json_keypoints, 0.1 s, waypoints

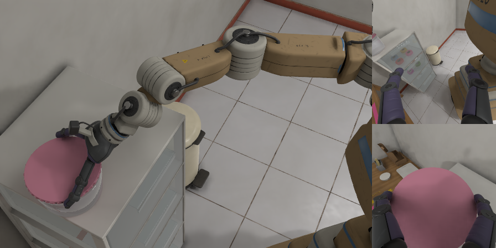R 741 -305 977, 79 -3 -61, -3 -100 0, 126, tips 0 -90 136, 0 89 137. L 285 91 972, 0 -89 -46, -97 11 -22, 126, tips 0 75 146, 0 -74 147. Camera 628 241 1795, -18 -57 -80, -96 29 0
{"right": {"points": [645.6, -301.5, 1050.3, 743.1, -231.7, 977.2, 738.2, -377.7, 977.1], "thumb": [0.0, -90.3, 135.7], "index": [0.0, 88.6, 137.3]}, "left": {"points": [284.5, 197.4, 1027.0, 213.9, 99.1, 955.5, 355.4, 82.4, 988.2], "thumb": [0.0, 74.6, 146.0], "index": [0.0, -74.1, 146.5]}}

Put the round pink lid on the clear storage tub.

{"right": {"points": [646.1, -300.7, 1048.3, 744.4, -231.3, 975.8, 739.1, -377.3, 976.1], "thumb": [0.0, -87.2, 137.5], "index": [0.0, 84.2, 140.0]}, "left": {"points": [283.9, 196.5, 1027.1, 213.4, 98.2, 955.5, 354.9, 81.6, 988.3]}}
